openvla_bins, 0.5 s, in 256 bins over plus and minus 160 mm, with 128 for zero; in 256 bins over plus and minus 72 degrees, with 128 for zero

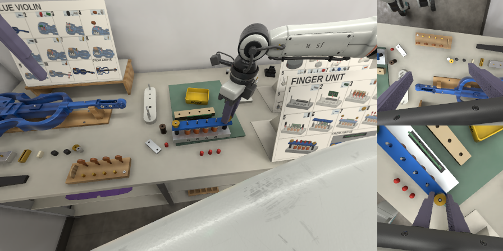R 144 -31 531, 0 60 80, 67 -59 45, 27. L -357 -83 267, 0 60 80, -93 30 -22, 128. Base. Head -22 53. Camera 509, 0 -60 -80

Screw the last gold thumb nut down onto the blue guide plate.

128 128 128 128 192 213 45 128 128 128 128 128 128 255 128 128 128 128 128
